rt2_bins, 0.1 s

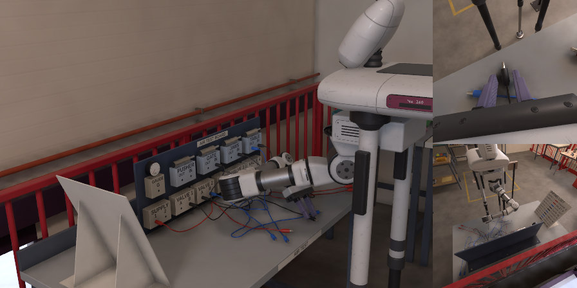R 454 -185 20, -63 15 -77, 23 97 0, 28. Base. Camera -361 1349 824, 61 -74 -29, -78 -62 -4

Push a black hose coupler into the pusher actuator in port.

0 128 128 128 128 128 128 254 128 128 128
